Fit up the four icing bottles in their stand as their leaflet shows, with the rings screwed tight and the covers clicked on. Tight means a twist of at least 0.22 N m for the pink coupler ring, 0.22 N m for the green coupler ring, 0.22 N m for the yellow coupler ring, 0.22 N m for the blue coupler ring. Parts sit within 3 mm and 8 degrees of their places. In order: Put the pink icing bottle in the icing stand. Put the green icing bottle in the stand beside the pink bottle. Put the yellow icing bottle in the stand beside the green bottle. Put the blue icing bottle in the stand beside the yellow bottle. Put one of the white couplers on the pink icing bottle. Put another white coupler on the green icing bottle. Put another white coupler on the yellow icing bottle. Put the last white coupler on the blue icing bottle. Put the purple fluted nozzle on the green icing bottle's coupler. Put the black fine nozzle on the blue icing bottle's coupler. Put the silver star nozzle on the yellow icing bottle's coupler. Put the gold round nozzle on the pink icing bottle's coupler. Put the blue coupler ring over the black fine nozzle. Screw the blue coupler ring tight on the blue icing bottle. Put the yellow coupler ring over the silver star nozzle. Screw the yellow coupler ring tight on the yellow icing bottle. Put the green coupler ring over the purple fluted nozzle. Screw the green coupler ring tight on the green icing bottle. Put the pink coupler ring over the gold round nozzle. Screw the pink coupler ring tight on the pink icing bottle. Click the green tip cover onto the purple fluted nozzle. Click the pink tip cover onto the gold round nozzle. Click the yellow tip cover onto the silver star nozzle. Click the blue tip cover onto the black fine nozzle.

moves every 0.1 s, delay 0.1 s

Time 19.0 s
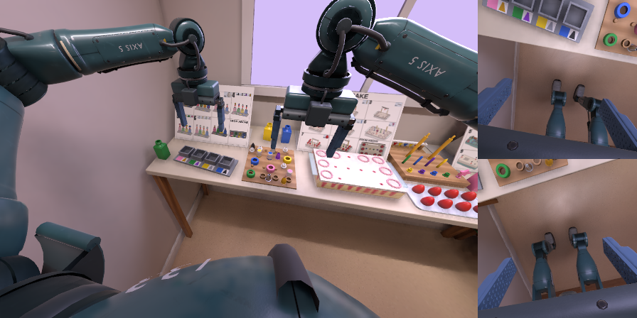C543 R532554321501600499597499475110e595524287 L470561356500600499597499476110e408512314 E514543

hold
R504500497e504497497
R511500492e513492490
R522501486e524486480
R532502479e533480469
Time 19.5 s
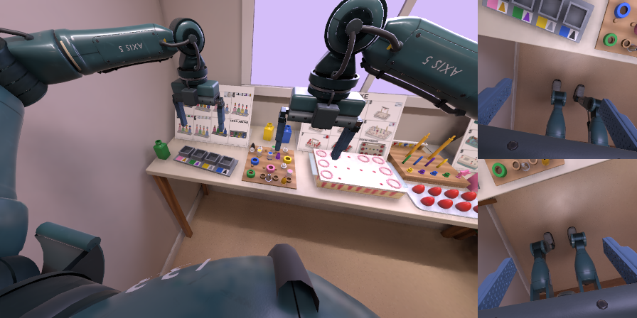C543 R537554317501600500597499476110e600521283 L470562356500600499597499476110e408512314 E514543

R538502474e536487464
R541502472e536499462
R543502472e534505460
R543500472
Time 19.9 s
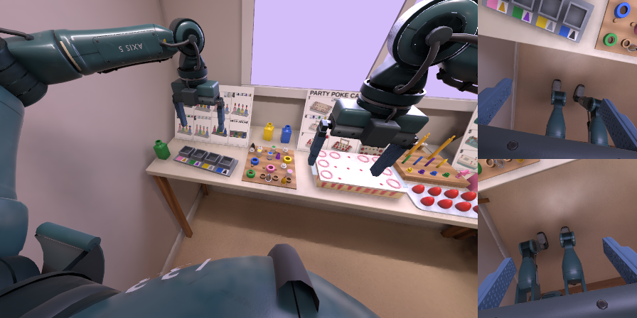C543 R555555305501600500597499476110e616519265 L470562356500600499597499476110e408512314 E514543

R542499472
R543500472
R544501472
R543502472
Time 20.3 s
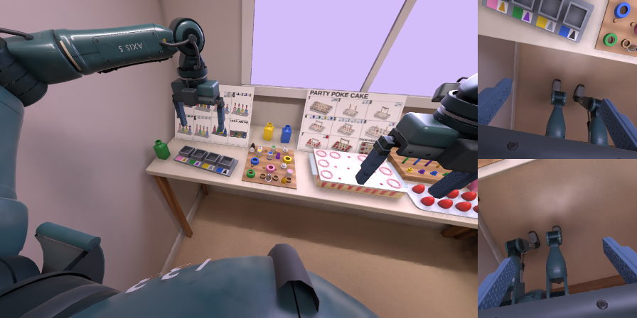C543 R574555293501600500597499476110e628524245 L470561357500600499597499476110e408512314 E514543

R542502472
R542501472
R541502473
R537504474
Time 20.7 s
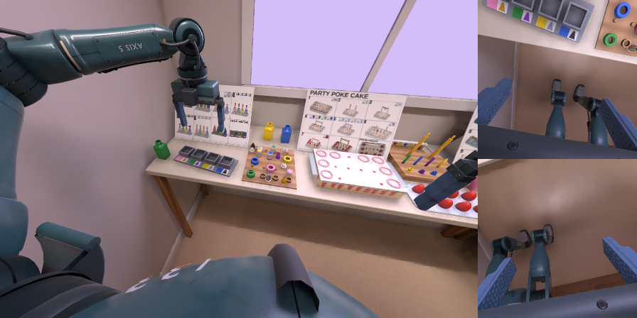C543 R593556281501600500597499476110e632530223 L470561357500600499597499476110e408512314 E514543

R528508480
R517511487
R508509494
R503504498
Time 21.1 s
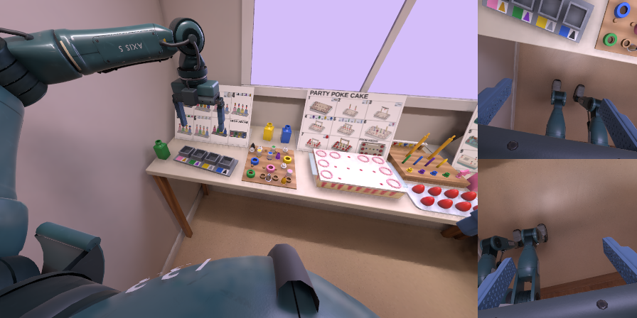C543 R601560274501600499597499476110e631532211 L470561357500600499597499476110e408512314 E514543

hold
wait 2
B501499500
B501497500
B502495500
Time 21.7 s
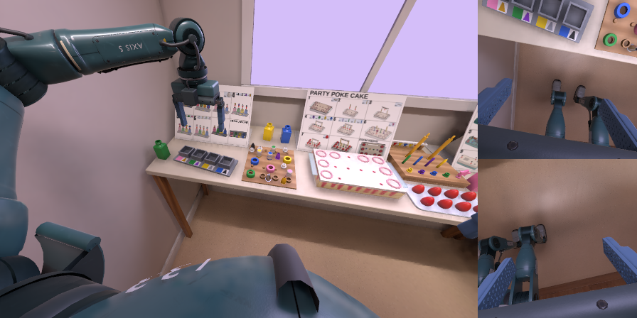C543 R601560274501600499597499476110e631532211 L470561356500600499597499476110e408512314 E514543

B503493500
R500500500 B504490500
B505488500
B506487499
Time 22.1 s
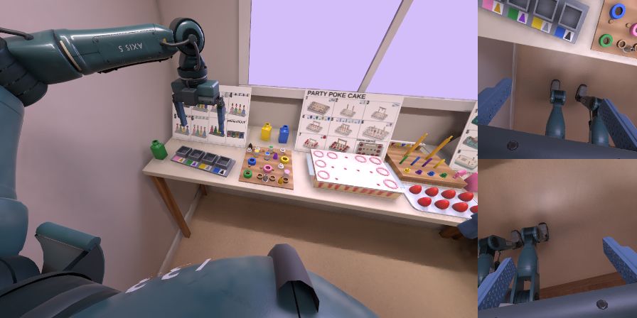C543 R601560274501600499597499475110e631532211 L470561357500600499597499476110e408512314 E514543

B507485499
B507483500
B508481500
B509480499
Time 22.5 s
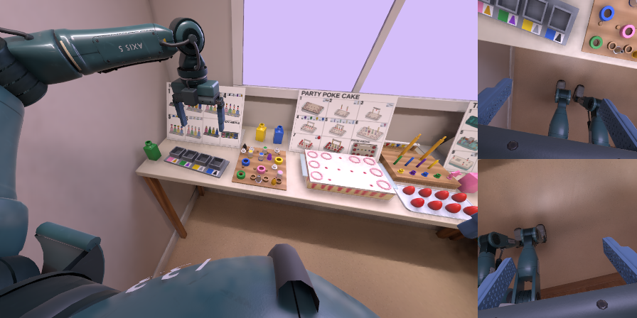C543 R601560274501600499597499476110e631532211 L470561357500600499597499476110e408512314 E514543

B510478499
B511476500
B511474500
B512473499
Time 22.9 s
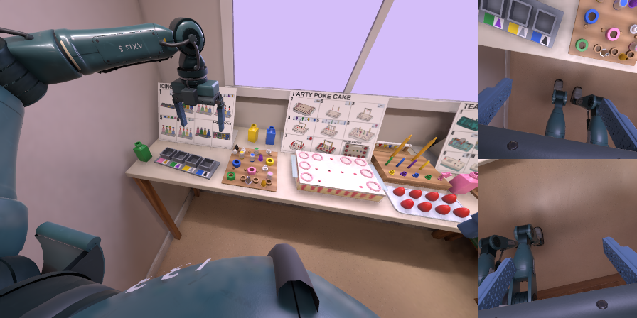C543 R601560274501600499597499476110e631532211 L470561356500600499597499476110e408512314 E514543

B512472499
B513470499
B514469500
B514467500
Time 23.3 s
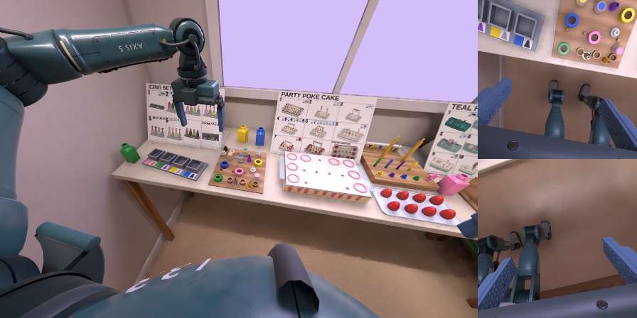C543 R601560274501600499597499476110e631532211 L470561357500600499597499476110e408512314 E514543

B515466499
B515466499
B516465499
B516463499
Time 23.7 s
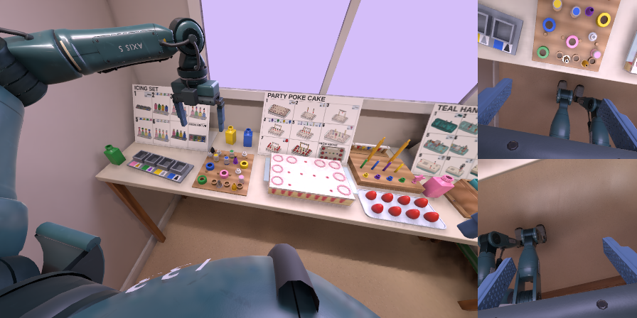C543 R601560274501600499597499476110e631532211 L470561357500600499597499476110e408512314 E514543

B516462499
B516462499
B517462499
B517461499
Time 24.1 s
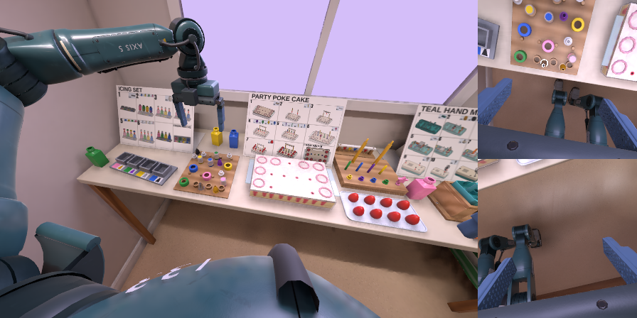C543 R601560274501600499597499476110e631532211 L470561357500600499597499476110e408512314 E514543

B517460500
B517461500
B518461499
B518460499
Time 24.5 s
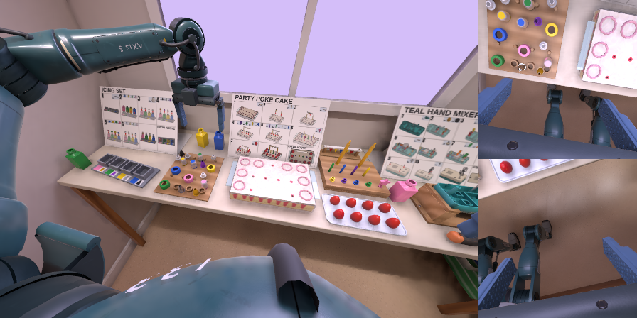C543 R601560274501600499597499476110e631533211 L470561357500600499597499476110e408512314 E514543

B517460499
B517460499
B517461499
B517462499
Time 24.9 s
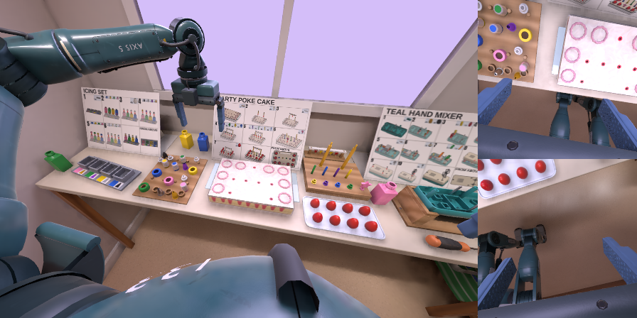C543 R601560274501600499597499476110e631532211 L470561357500600499597499476110e408512314 E514543

B517462499
B517461499
B516463499
B516463499
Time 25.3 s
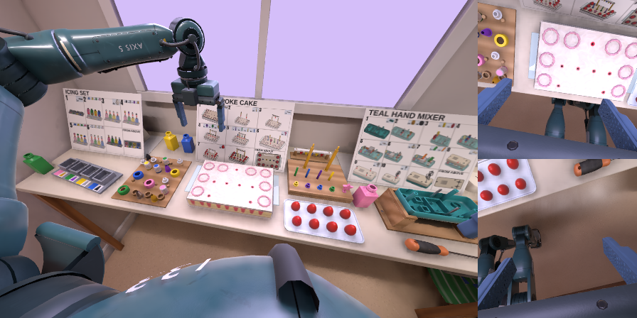C543 R601560274501600499597499476110e631532211 L470561357500600499597500476110e408512314 E514543

B516464499
B515465500
B514467500
B514468499
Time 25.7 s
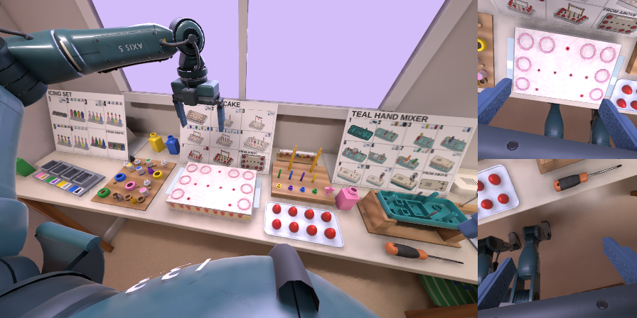C543 R601560274501600499597499476110e631532211 L470561356500600499597500476110e408512314 E514543

B514469499
B513470499
B513471499
B512473499
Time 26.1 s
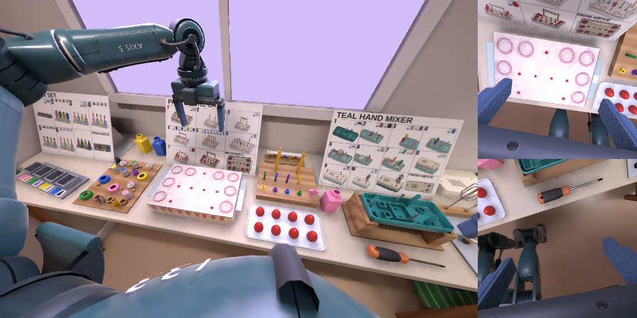C543 R601560274501600499597499476110e631532211 L470561357500600499597499476110e408512314 E514543

B511474500
B510476500
B510478500
B509479499
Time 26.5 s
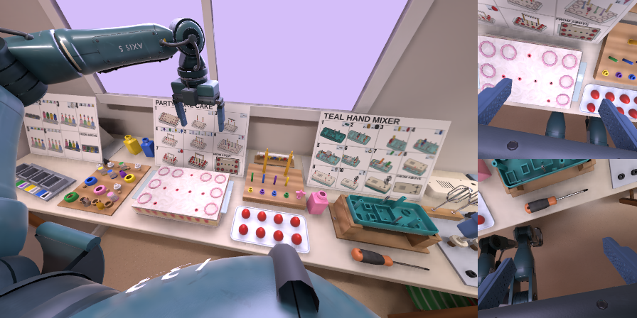C543 R601560274501600499597499476110e631532211 L470561357500600499597500476110e408512314 E514543

B508481499
B507483500
B507485500
B506486500
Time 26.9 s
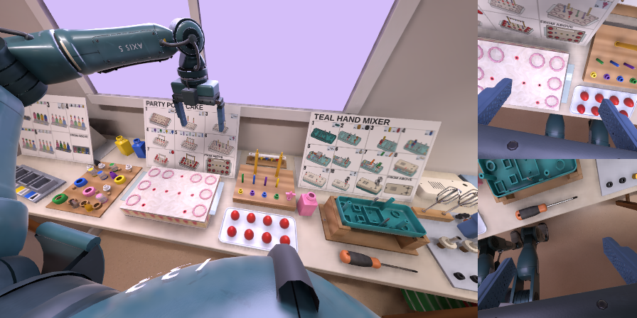C543 R601560274501600499597499476110e631532211 L470561357500600499597499476110e408512314 E514543

B505488500
B504491500
B503493499
B503495499
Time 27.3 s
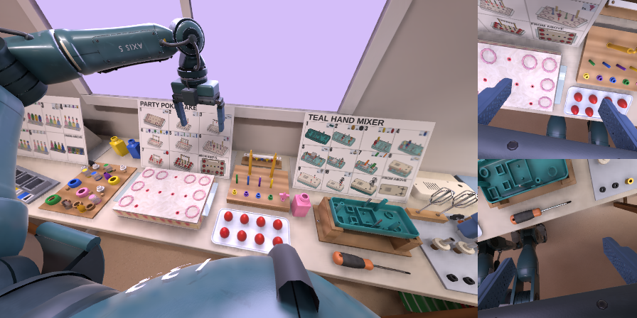C543 R601560274501600499597499476110e631532211 L470561356500600499597499476110e408512314 E514543

B502496500
hold
hold
hold
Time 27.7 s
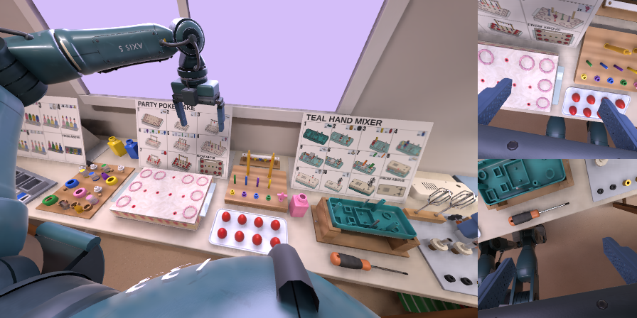C543 R601560274501600499597499476110e631532211 L470561357500600499597499476110e408512314 E514543

hold
hold
L507504497500496500500
L515508494500490500492
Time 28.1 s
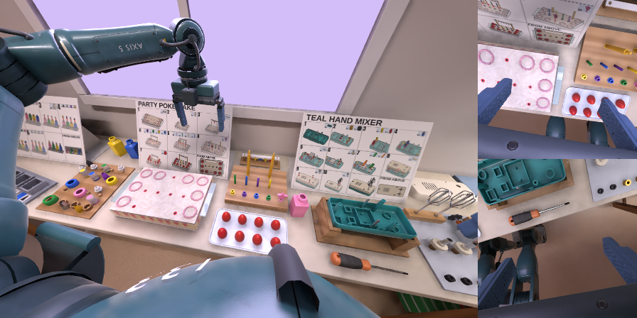C543 R601560274501600499597499476110e631532211 L471562356500600499598499478110e408512315 E514543

L525512491500484500500
L532515488500480500489
L536518487500478500500
L538519487500476500495
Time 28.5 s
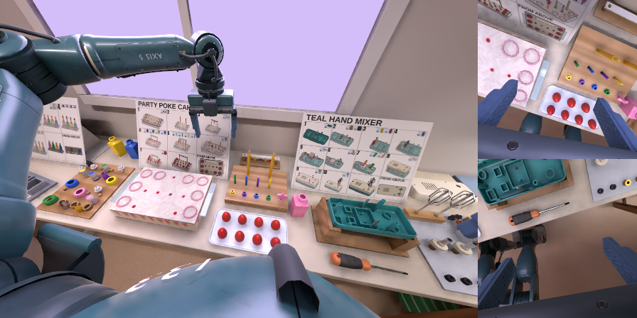C543 R601560274501600499597499476110e631532211 L484568351500600499600500507097e416512319 E514543

L539519486500476500500e529498509
L539518485500476499494e530499508
L539518485500476499500e531501507
L537520486500476500495e533502506
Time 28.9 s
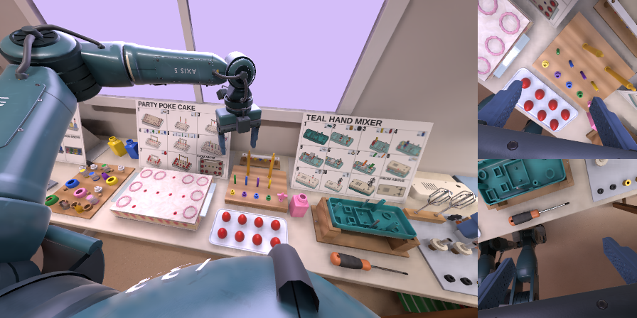C543 R601560274501600499597499476110e631532211 L501577345501600499590500543086e430512322 E514543

L536520486500476500500
L537519486500475499494
L536518487500476499500
L537518486500476500495
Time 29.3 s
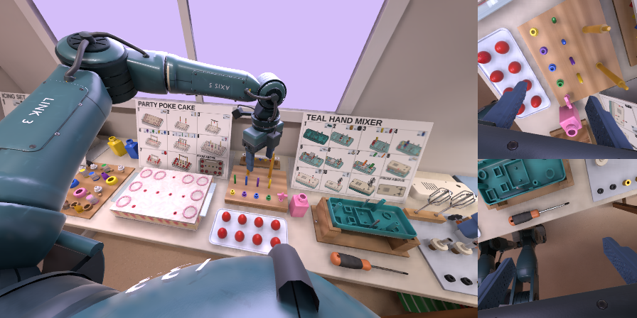C543 R601560274501600499597499475110e631532211 L517586339501600499569500573075e446515324 E514543

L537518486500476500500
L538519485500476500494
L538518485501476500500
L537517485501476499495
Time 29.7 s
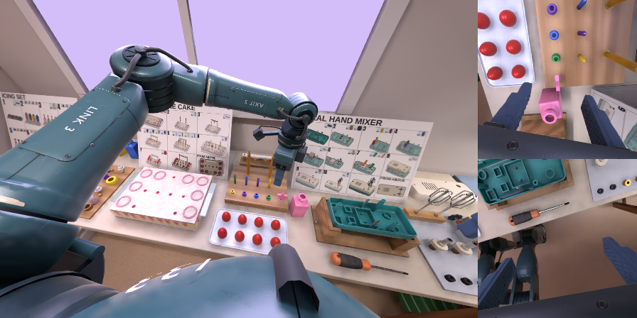C543 R601560274501600499597499476110e631532211 L534594332500600500538500593064e463519323 E514543

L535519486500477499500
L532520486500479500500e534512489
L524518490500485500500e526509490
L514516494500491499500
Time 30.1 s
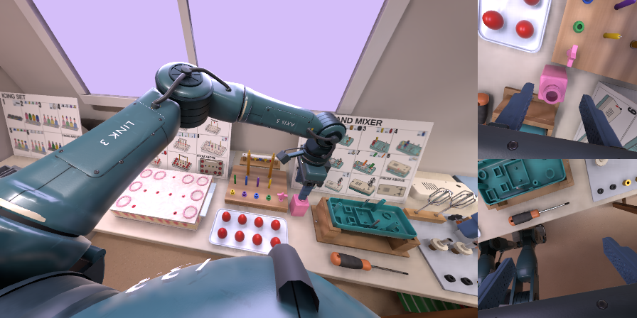C543 R601560274501600499597499476110e631532211 L548602326500600500508500600059e477524318 E514543

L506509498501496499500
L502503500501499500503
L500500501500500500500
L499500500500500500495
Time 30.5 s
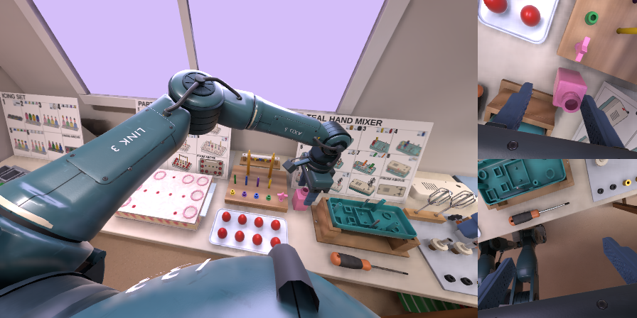C543 R601560274501600499597499476110e631532211 L549604326501600500504500600062e479525318 E514543

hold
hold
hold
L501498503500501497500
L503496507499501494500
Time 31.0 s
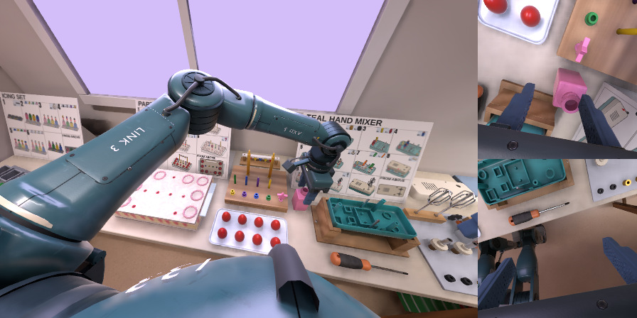C543 R601560274501600499597499476110e631532211 L549604326501600501504499600057e478525318 E514543

L503495510499502491500
L503496511499502489500
L503500510499501491500
L502505507500501494500
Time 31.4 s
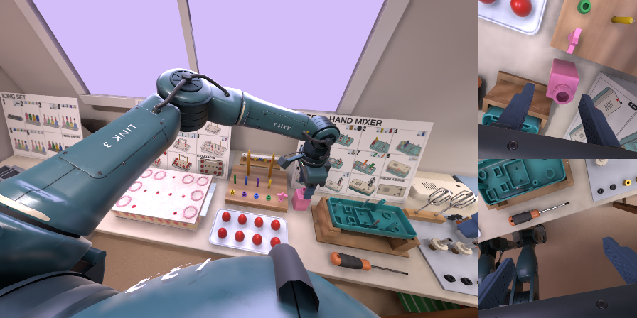C543 R601560274501600499597499476110e631532211 L551603330515599499506500600057e472526321 E514543

hold
L500502500
hold
hold
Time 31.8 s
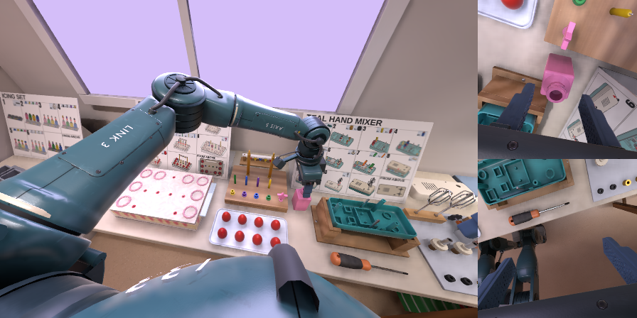C543 R601560274501600499597499475110e631532211 L551604332519598499507499600057e470527322 E514543

L503507500500499500500
L506515500500497500500
L507524500500496500500
L506529500500497500500
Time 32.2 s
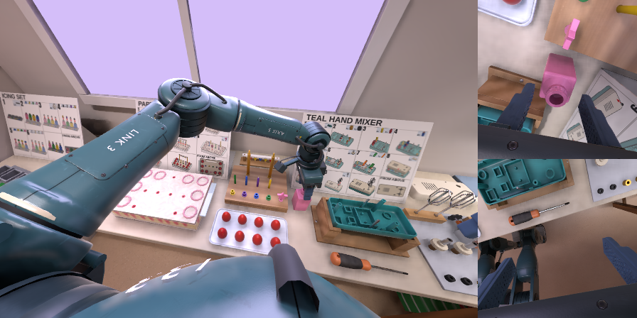C543 R601560274501600499597499475110e631532211 L553610332519598500503500600057e473531321 E514543

L504525500
L501518500
L500510500500500500500
L500503500
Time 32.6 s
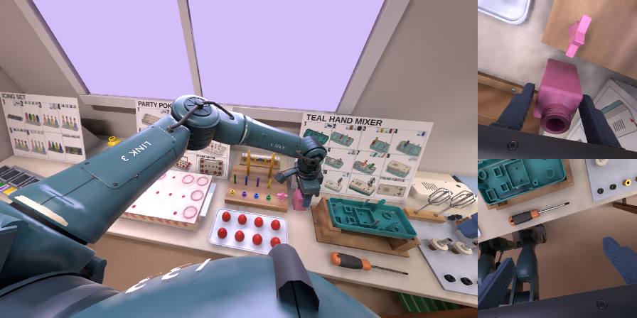C543 R601560274501600499597499476110e631532211 L554619332518598500502500600057e476537320 E514543

hold
L500500499500500500480
hold
hold
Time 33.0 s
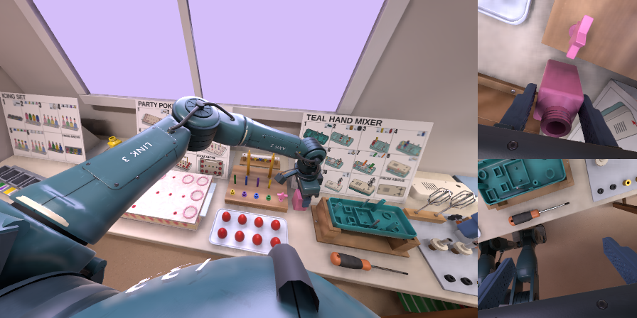C543 R601560274501600499597499476110e631532211 L554619331518598500502500600046e476537320 E514543

hold
L500498501
L500489501
L500477501
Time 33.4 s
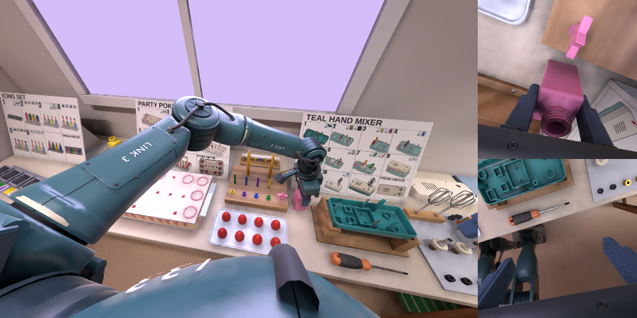C543 R601560274501600499597499476110e631532211 L554617332518598500502500600045e475536320 E514543

L500465501
L499456501
L499450500
L500449499
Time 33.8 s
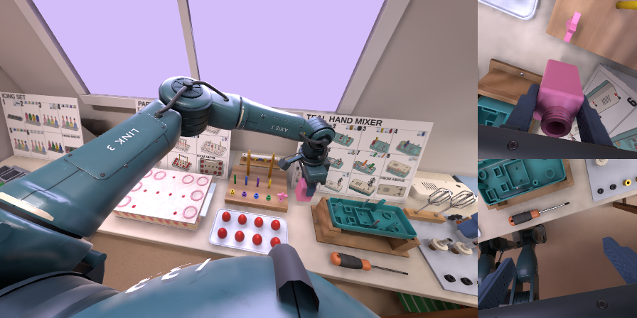C543 R601560274501600499597499476110e631532211 L554599332518598500502500600045e472525321 E514543

L498450499
L494451499
L486456502500501500500e484474499
L476463505500502500500e475477501
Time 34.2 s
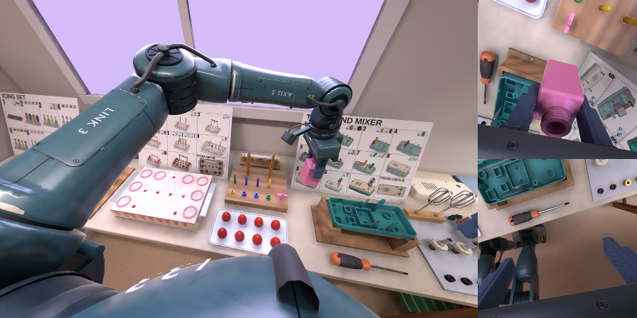C543 R601560274501600499597499476110e631532211 L551578332518598500503499600045e467514320 E514543

L461476507500503500500e462483505
L450490507499503500500
L446496509499503500500
L446497510500504501500
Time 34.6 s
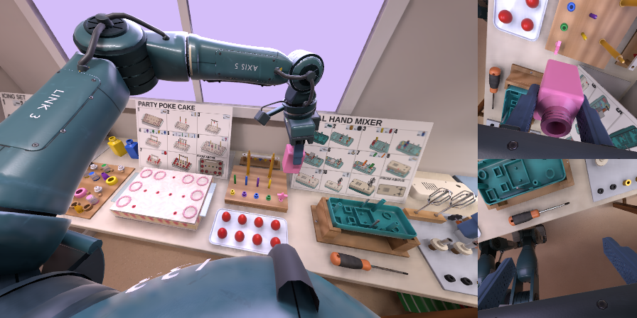C543 R601560274501600499597499476110e631532211 L531571335519598499507500600045e447509322 E514543

L445497510500504501500
L446498510500504500500
L445498510500504500500
L445498509500504501500e453502488
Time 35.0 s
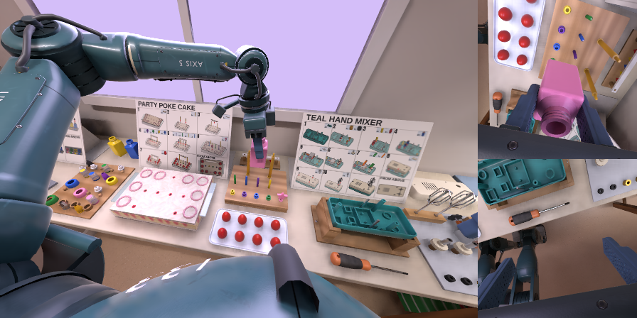C543 R601560274501600499597499476110e631532211 L506570340519598498514499599045e424510320 E514543

L445498507499503501500e455503485
L445498507499503501500e455507483
L445498509500504500500e458509481
L445498510500504500500e460510479
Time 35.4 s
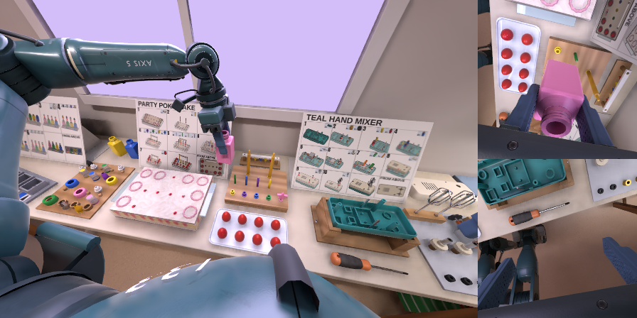C543 R601560274501600499597499476110e631532211 L482569343519598497519500598045e405513313 E514543

L444498510500504501500e464510478
L444497510500503501500e468511478
L445497509500503500500e471511477
L445497508500504500500e474511477
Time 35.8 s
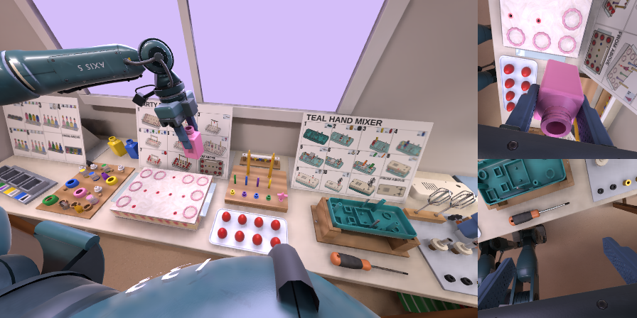C543 R601560274501600499597499476110e631532211 L457568347518598496524500597045e389518302 E514543

L446497508500504501500e478510479
L446498509500503501500e482510481
L446498509500503501500e484508481
L446498508500504500500
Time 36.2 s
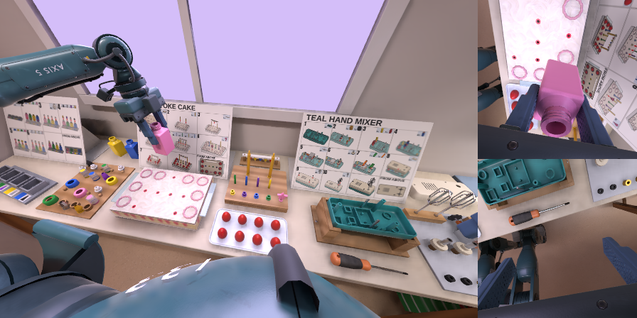C543 R601560274501600499597499476110e631532211 L433567351518598495530500596045e380523293 E514543

L447498509500504500500
L447498510500503501500
L446497510500503501500
L446496510500504501500
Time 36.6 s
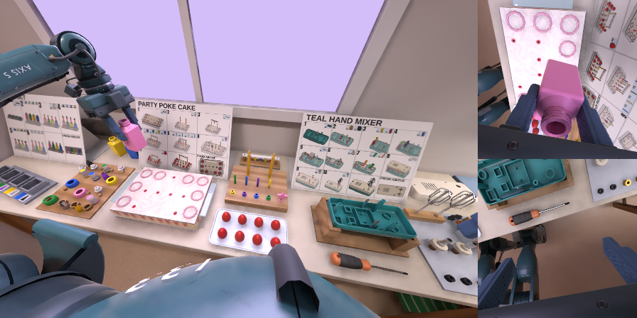C543 R601560274501600499597499476110e631532211 L409566354518598494535500594045e377526288 E514543

L448497509500504501500
L453501508500503501500
L466507505
L480510503500501500500
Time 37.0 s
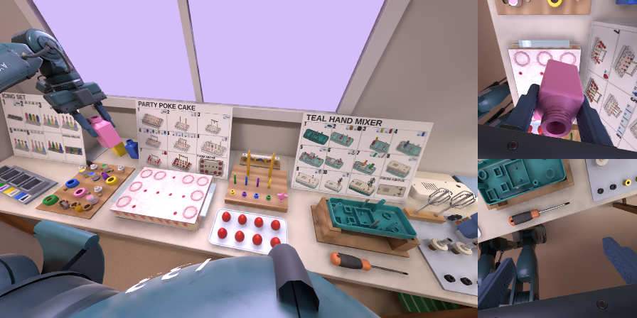C543 R601560274501600499597499476110e631532211 L389567357517598493539500592045e376527288 E514543

L491507502
hold
L501499501501500501500
hold
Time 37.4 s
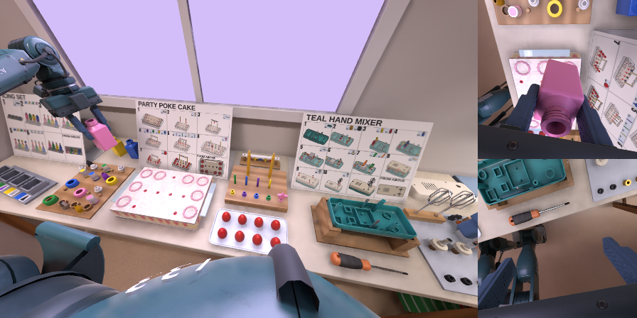C543 R601560274501600499597499475110e631532211 L387569358517598493540500592045e376527288 E514543

L500499500
hold
B500501500
B500504500
B499507501
B499509501
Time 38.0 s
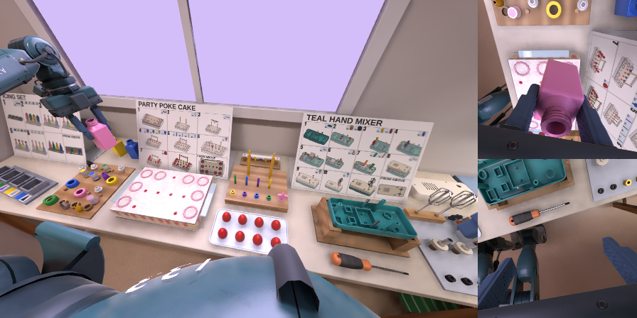C543 R601560274501600499597499476110e631532211 L386569358517598493540500592045e375527288 E514543

B499511501
B499514501
B499516501
B499518501
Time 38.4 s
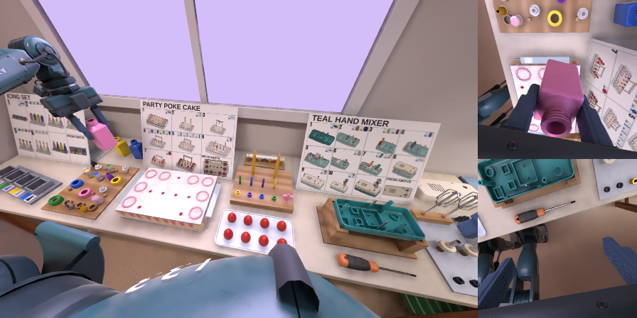C543 R601560274501600499597499476110e630532211 L387569358517598493540500592045e375527288 E514543

B498521501
B498523502
B498525502
B498527502
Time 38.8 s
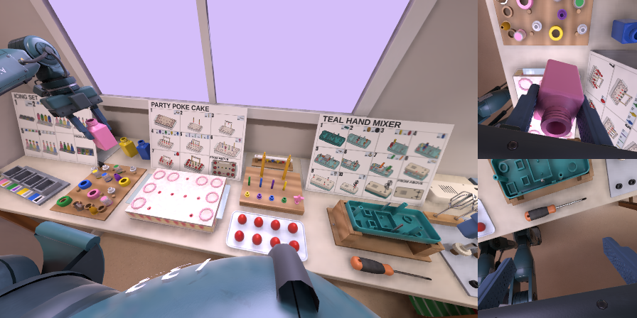C543 R601560274501600499597499476110e630532211 L387569358517598493540500592045e375527288 E514543

B498528502
B498530502
B497532502
B497533502
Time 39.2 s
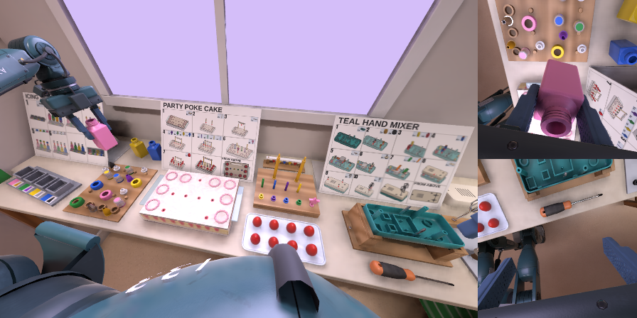C543 R601560274501600499597499476110e629532211 L387569358517598493540500592045e374527288 E514543

B497535503
B497536503
B497537503
B497537503
